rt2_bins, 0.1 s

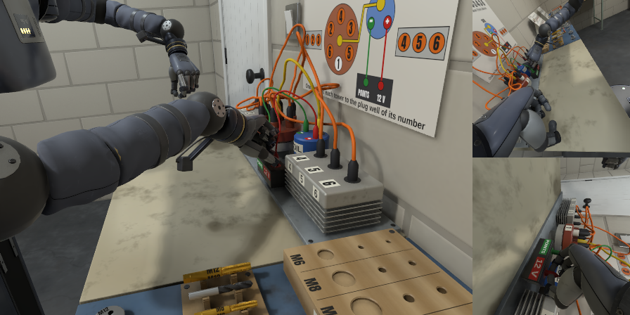R 575 -131 60, 75 -13 -65, 17 98 0, 0, tips 17 36 107, 18 57 110, 7 45 63, -10 43 56, -22 42 51. L 394 242 142, -16 -6 -98, -34 94 0, 11, tips 17 -29 106, 18 -65 107, 7 -44 74, -10 -40 66, -22 -39 59. Base. Camera 372 -721 321, 18 91 -37, 98 -21 -6

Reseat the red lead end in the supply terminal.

0 128 128 127 128 128 128 250 128 119 130 127 137 131 128 126 130 128 128 128 127 129 129 128 128 128 128 128 128 226 128 128 128 128 128 128 128 128 128 128 128 128 128 128 128 128 128 128
